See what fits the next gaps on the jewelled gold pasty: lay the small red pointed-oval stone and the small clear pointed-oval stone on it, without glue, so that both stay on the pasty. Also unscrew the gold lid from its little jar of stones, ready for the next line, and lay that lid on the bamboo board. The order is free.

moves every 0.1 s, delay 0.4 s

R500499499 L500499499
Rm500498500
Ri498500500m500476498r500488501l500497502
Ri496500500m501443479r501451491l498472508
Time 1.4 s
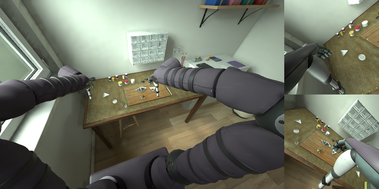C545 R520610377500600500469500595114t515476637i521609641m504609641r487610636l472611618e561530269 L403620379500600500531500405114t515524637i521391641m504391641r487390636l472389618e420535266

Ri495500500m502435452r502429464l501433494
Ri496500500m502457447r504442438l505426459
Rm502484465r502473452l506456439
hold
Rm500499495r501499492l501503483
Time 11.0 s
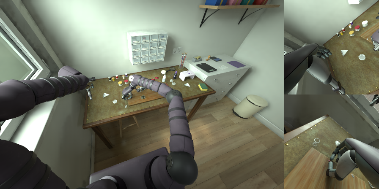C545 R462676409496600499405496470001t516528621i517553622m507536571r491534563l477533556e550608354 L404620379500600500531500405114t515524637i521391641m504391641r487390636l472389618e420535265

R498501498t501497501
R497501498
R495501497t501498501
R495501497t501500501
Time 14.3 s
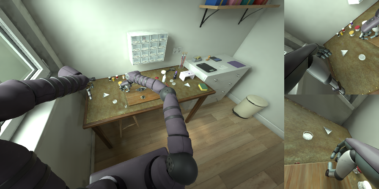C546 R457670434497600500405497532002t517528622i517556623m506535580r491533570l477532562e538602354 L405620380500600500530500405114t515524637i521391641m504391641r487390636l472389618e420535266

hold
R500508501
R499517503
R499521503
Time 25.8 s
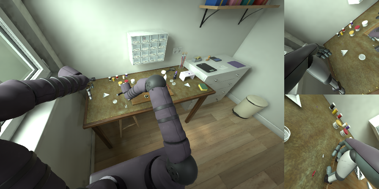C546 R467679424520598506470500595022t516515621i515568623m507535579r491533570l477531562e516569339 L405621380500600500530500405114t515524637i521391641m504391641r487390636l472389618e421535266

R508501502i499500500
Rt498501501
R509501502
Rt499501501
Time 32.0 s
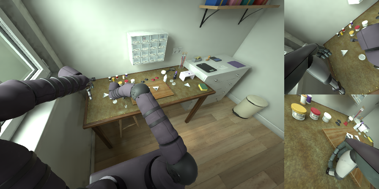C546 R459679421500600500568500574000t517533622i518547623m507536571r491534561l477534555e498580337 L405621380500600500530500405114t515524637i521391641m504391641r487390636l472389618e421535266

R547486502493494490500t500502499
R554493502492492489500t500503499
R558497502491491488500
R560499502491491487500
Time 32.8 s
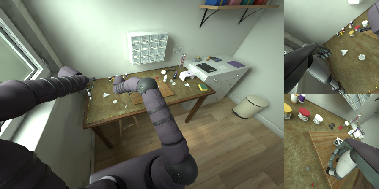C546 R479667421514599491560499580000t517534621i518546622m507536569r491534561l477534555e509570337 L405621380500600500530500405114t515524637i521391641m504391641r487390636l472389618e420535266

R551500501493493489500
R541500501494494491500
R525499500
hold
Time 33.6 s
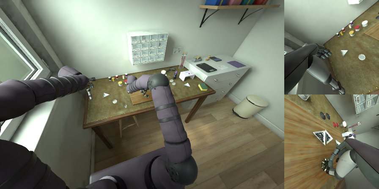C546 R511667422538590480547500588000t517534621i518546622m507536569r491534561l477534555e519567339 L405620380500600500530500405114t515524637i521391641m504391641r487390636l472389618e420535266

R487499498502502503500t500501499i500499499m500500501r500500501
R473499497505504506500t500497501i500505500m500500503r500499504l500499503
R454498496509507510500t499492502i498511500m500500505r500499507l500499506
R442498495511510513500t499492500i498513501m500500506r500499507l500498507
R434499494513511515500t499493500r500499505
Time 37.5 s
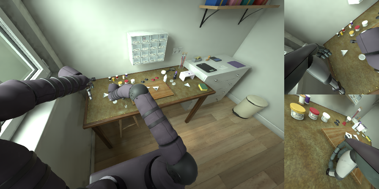C546 R459680420502600503569497572000t516532620i517551621m507536569r491534560l478534554e496581336 L405621380500600500530500405114t515524637i521391641m504391641r487390636l472389618e421535266

Rt501502500
Ri500498499
hold
Rt500503500
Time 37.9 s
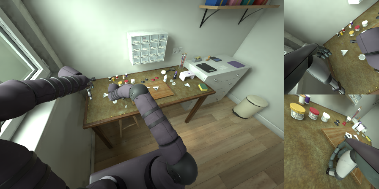C546 R459680420502600503569497572000t517533620i517550621m507537568r491535560l478534553e496581336 L405621380500600500530500405114t515524637i521391641m504391641r487390636l472389618e420535266

hold
hold
hold
hold
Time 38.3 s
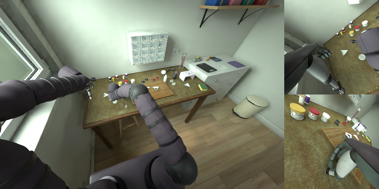C546 R459680420502600503569497572000t517533620i517550621m507537568r491536559l478534553e496581336 L405621380500600500530500405114t515524637i521391641m504391641r487390636l472389618e421535266

R501500500
hold
hold
R501499499
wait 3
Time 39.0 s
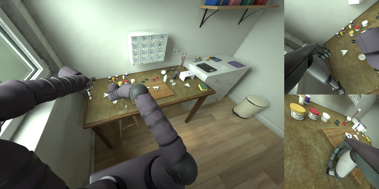C546 R459680420502600503569497572000t516534621i517550621m507537568r491536559l478534553e496581336 L405621380500600500530500405114t515524637i521391641m504391641r487390636l472389618e421535266

R500498499
hold
hold
R501498500i500497499
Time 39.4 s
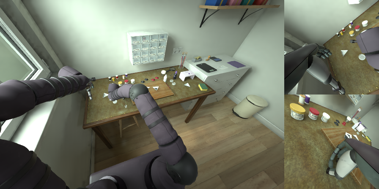C546 R459680420502600503569497572000t517534621i517550622m507537568r491536559l478534553e496581336 L405621380500600500530500405114t515524637i521391641m504391641r487390636l472389618e421535266

R501497500
R501496500i500498500
R501495499t500503499i500498500
R501495499
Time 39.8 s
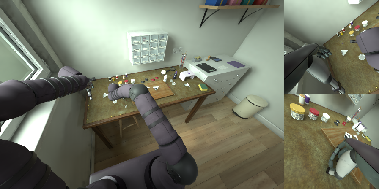C546 R458680420502600503569497572000t517535621i517550621m507537568r491536559l478534553e496581336 L405621380500600500530500405114t515524637i521391641m504391641r487390636l472389618e421535266

R500495499t501503498
Ri501497499
hold
R501498499
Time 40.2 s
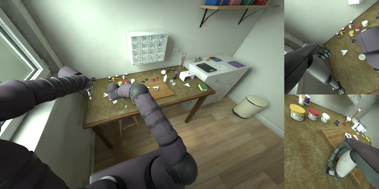C546 R459679420502600503569497572000t517534622i517549622m507537568r491536559l478534553e496580336 L405621380500600500530500405114t515524637i521391641m504391641r487390636l472389618e421535266

hold
hold
hold
R502493500
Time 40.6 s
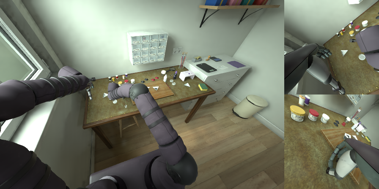C546 R458678420502600503569497572000t517534621i518549622m507537568r491536559l478534553e496580336 L405621380500600500530500405114t515524637i521391641m504391641r487390636l472389618e420535266

R503486500
R504478501e508492500
R507473500499499499500
R516475501498498497500
R527478502496496495500
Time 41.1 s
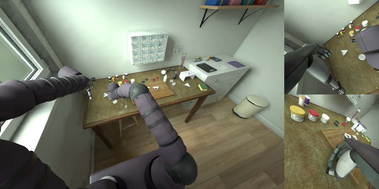C546 R459677420502600503569497572000t517534621i518549622m507537568r491536559l478534553e497579336 L405621380500600500530500405114t515524637i521391641m504391641r487390636l472389618e421535266

R538486502494495493500
R546492502492494491500
R550497502492493490500
R551499502491492490500
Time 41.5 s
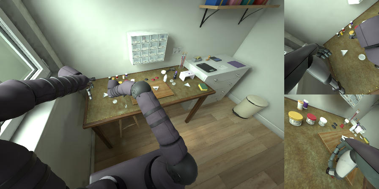C546 R461670420504600502568496573000t517534621i518549622m507537568r491536559l478534553e501574335 L405620380500600500530500405114t515524637i521391641m504391641r487390636l472389618e420535266

R551499502491492490500
R551500502491492490500t500504498i500498500
R550499502492492489500e521495506
R551500502492492489500
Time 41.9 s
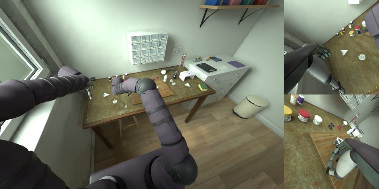C546 R476667421513599494563496578000t517534621i518549622m507537568r491536559l478534553e507570336 L405620380500600500530500405114t515524637i521391641m504391641r487390636l472389618e420535266

R550499501492492489500
R550500501492493490500
R543500501493494491500
R534500501494495493500
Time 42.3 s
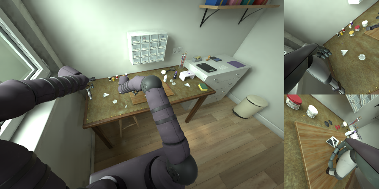C546 R492667421525596487555497583000t517534621i518549622m507537568r491536559l478534553e514568338 L405620380500600500530500405114t515524637i521391641m504391641r487390636l472389618e420535266

R521499500
hold
R505499499
hold
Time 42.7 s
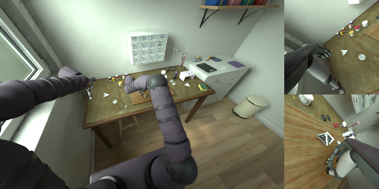C546 R507667421536591481548499587000t517534621i518549623m507537568r491536559l478534553e519568338 L405621380500600500530500405114t515524637i521391641m504391641r487390636l472389618e420535266

hold
hold
R500504498501499499500
R501509497
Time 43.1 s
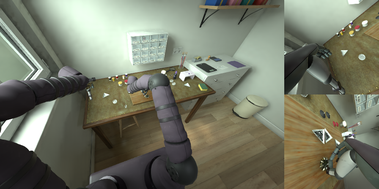C546 R511667421539590479547500588000t517534621i518549623m507537568r491536559l478534553e519567339 L405621380500600500530500405114t515524637i521391641m504391641r487390636l472389618e420535266

R501512496501499499500
R501511497
R501508498
R501506499
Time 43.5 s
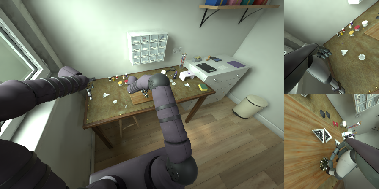C546 R512668421540590480546499589000t517534621i518549623m507537568r491536559l478534553e519567339 L405621380500600500530500405114t515524637i521391641m504391641r487390636l472389618e420535266

R501503499501500500500
hold
hold
hold
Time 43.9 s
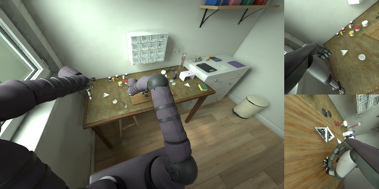C546 R512672421540589481546499589000t517534621i518549623m507537568r491536559l478534553e518569339 L405621380500600500530500405114t515524637i521391641m504391641r487390636l472389618e420535266

hold
R500500500
hold
hold
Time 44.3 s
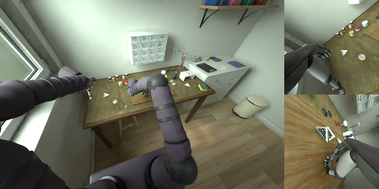C546 R512672421540590481546498589000t517534621i518549623m507537568r491536559l478534553e518569339 L405621380500600500530500405114t515524637i521391641m504391641r487390636l472389618e420535266

hold
hold
hold
Rt500502500i500498499
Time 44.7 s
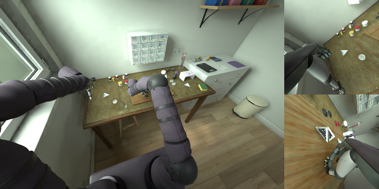C546 R512672421540590481546498589000t517534621i518549623m507537568r491536559l478534553e518569339 L405621380500600500530500405114t515524637i521391641m504391641r487390636l472389618e420535266

Rt500499501i500500499
Rt500497501i500502500
Rt499495501i500504500
Rt500496500i500505500m500500501r500499501l500500501
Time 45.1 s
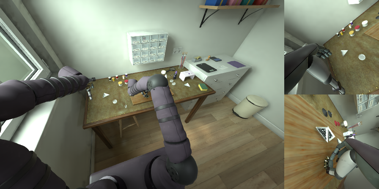C546 R512672421540590481546498589000t517535621i517550624m507537568r491536559l478534553e518569339 L405621380500600500530500405114t515524637i521391641m504391641r487390636l472389618e420535266

Ri499504500m500499506r500498505l500498505
Rt500499500m500499507r500498507l500498506
Rt500499500m499500507r500499507l500499506
R500498499m499499506r500499506l500499504
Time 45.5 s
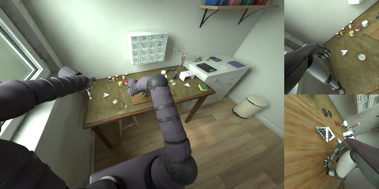C546 R512672421540590481546498589000t516531622i517553623m507537568r491536559l478534553e518569339 L405621380500600500530500405114t515524637i521391641m504391641r487390636l472389618e420535266

R500496499i500499499m500499504r500499504
R499492499m500500503
R499488500l500500501
R499484500
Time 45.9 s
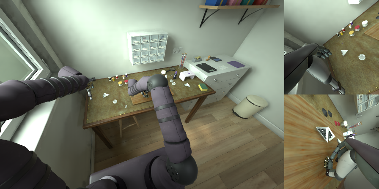C546 R512672421540590481546498589001t516530621i516556623m507536576r491533567l478532560e518569339 L405621380500600500530500405114t515524637i521391641m504391641r487390636l472389618e420535266

R499479500m500500501
R500480499
R500485499
hold
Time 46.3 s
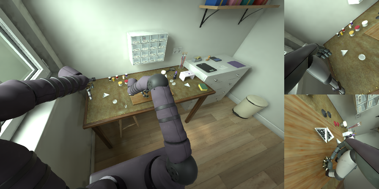C546 R511670421540590481546498589001t516529621i517556623m507535579r491532570l478532562e519568338 L405621380500600500530500405114t515524637i521391641m504391641r487390636l472389618e420535266

hold
hold
hold
R488499495502502503500t500497500i500502500
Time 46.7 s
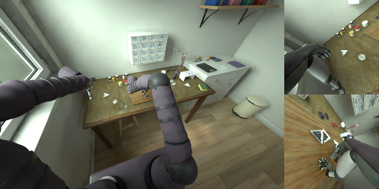C546 R511665421540590481546498589001t516529621i517556623m507535579r491532570l478532563e519565337 L405621380500600500530500405114t515524637i521391641m504391641r487390636l472389618e420535266

R474500491505505507500
R456500485509508513500e491496494
R444500482512511516500e488494491
R436500479514512518500e485494490
R433500478514513519500
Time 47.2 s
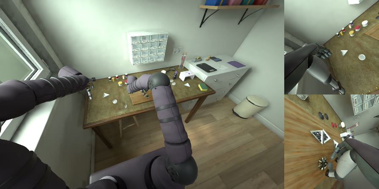C546 R508665420538591482547498588004t516527621i517557623m507535580r491532570l478532563e518565337 L405621380500600500530500405114t515524637i521391641m504391641r487390636l472389618e420535266

R434503478513512518500
R437507478512511516500
R444513480508508512500
R452518484505505508500
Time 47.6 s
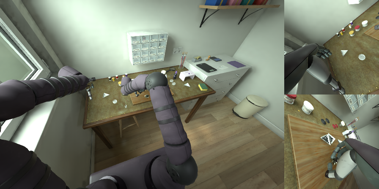C546 R489665415519598492558495581005t516526621i517558623m507535580r491532570l478532563e514562333 L405621380500600500530500405114t515524637i521391641m504391641r487390636l472389618e420535266

R463518488
R473516491
R484510494
hold
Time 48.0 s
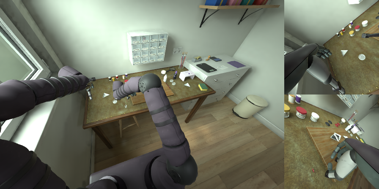C546 R469669410504600501567496574005t516526621i517558623m507535580r491532570l478532563e506564331 L405621380500600500530500405114t515524637i521391641m504391641r487390636l472389618e420535266

hold
hold
hold
R501507499
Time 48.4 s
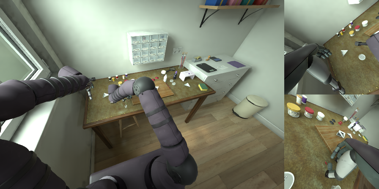C546 R462673408503600502567497574005t516526621i517558623m507535580r491532570l478532563e502567331 L405621380500600500530500405114t515524637i521391641m504391641r487390636l472389618e421535266

R500515499501501500500
R501518499
R500516499
hold
R500504499500500500500
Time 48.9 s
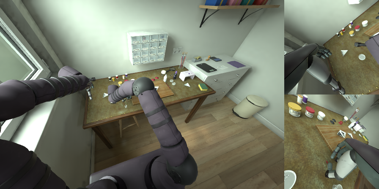C546 R462674408502600502567497574005t516526621i517558623m507535580r491532570l478532563e501567331 L405621380500600500530500405114t515524637i521391641m504391641r487390636l472389618e420535266

R499501498
R498500497
R498500496
R498499496
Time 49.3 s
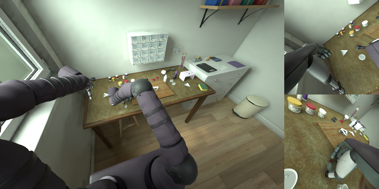C546 R462679407503600503568496573005t516526621i517558623m507535580r491532570l478532563e499570332 L405621380500600500530500405114t515524637i521391641m504391641r487390636l472389618e421535266

R498499496
hold
R499499497
hold
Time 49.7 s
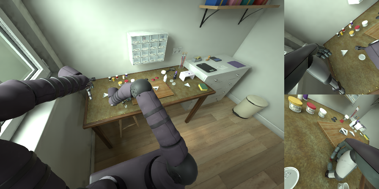C546 R461679407503600503568496573005t516526621i517558623m507535580r491532570l478532563e499570332 L405621380500600500530500405114t515524637i521391641m504391641r487390636l472389618e420535266

R502499500
R503499503
R505499504
R505499504
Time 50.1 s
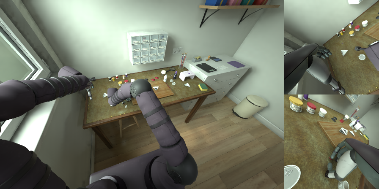C546 R460679406503600503568496573005t516526621i517558623m507535580r491532570l478532563e499570332 L405621380500600500530500405114t515524637i521391641m504391641r487390636l472389618e421535266

R504499503
R503499502
hold
hold
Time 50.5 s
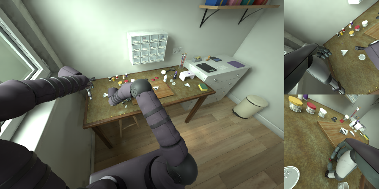C546 R461679407503600503568496573005t516526621i517558623m507535580r491532570l478532563e499570332 L405621380500600500530500405114t515524637i521391641m504391641r487390636l472389618e420535266

hold
R499498498
R497498496
R496498495
R496498494
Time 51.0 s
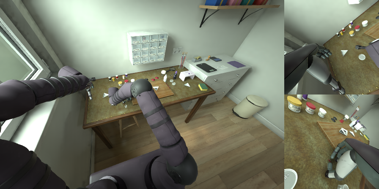C546 R462679408503600503568496573005t516526621i517558623m507535580r491532570l478532563e499570332 L405621380500600500530500405114t515524637i521391641m504391641r487390636l472389618e420535266

R497499495
R497499495
R497499496
R497499496
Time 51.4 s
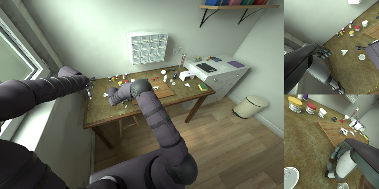C546 R461679407503600503568496573005t516526621i517558623m507535580r491532570l478532563e499570332 L405621380500600500530500405114t515524637i521391641m504391641r487390636l472389618e420535266

hold
hold
R502499501
R504499503e505502504
